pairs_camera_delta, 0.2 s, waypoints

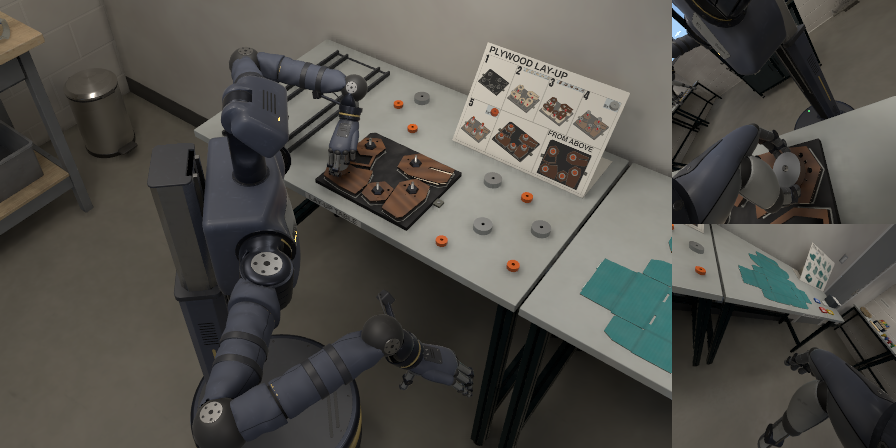R 191 308 1354, 4 69 72, 100 -9 3, 96, tips 15 -12 123, 21 106 124, 4 106 125, -13 107 122, -28 104 102. L 10 -165 1963, 5 69 72, 33 -69 64, 42, tips 15 -17 124, 24 -75 125, 6 -74 125, -11 -42 56, -22 -42 51. Base. Camera 1351, -4 -69 -72

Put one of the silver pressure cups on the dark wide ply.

R: position x=+0 y=+0 z=+0 thumb thumb_x=+0 thumb_y=+0 thumb_z=+0 index index_x=+0 index_y=+0 index_z=+0 ring ring_x=+0 ring_y=+0 ring_z=+0 | L: position x=+0 y=+6 z=+6 grip=-15 thumb thumb_x=+1 thumb_y=-18 thumb_z=-3 index index_x=-1 index_y=+9 index_z=-2 middle middle_x=+0 middle_y=+8 middle_z=-2 ring ring_x=+0 ring_y=+0 ring_z=+0 little little_x=+1 little_y=+0 little_z=+0 | base forward=+0 left=+0 turn_left=+0.0
